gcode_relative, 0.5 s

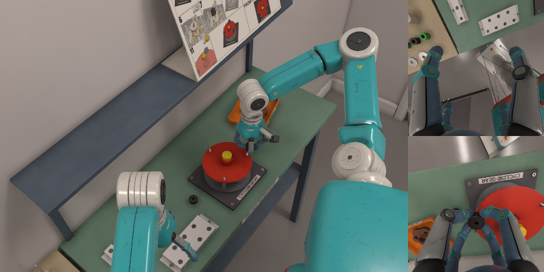R 318 -448 116, -1 0 -100, 97 22 -1, 21, tips 0 -16 123, 17 0 123, 0 18 123, -18 0 123. L 419 17 322, 0 0 -100, 0 -100 0, 126, tips 0 73 123, 73 0 123, 0 -73 123, -73 0 123. Camera 197 328 1100, 21 -61 -77, -96 -27 -5

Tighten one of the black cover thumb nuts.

T1 G91 G1 X5.5 Y6.6 Z-3.8 A0.4 B-0.2 C3.9 S6.5
